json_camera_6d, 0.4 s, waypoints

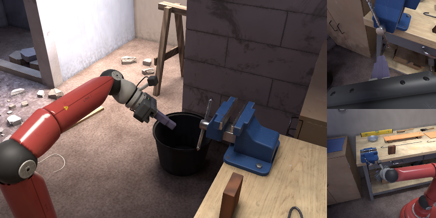R 24 48 995, 79 57 22, 3 33 -94, 0. Camera 1518, 1 -83 -56
{"arm": {"position": [0.024, 0.048, 0.995], "rotation": [0.609, -0.755, -0.240, 0.031, 0.326, -0.945], "gripper": 0.000}}

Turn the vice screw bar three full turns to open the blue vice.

{"arm": {"position": [0.063, 0.063, 0.973], "rotation": [0.370, -0.769, -0.522, -0.309, 0.428, -0.849], "gripper": 0.000}}
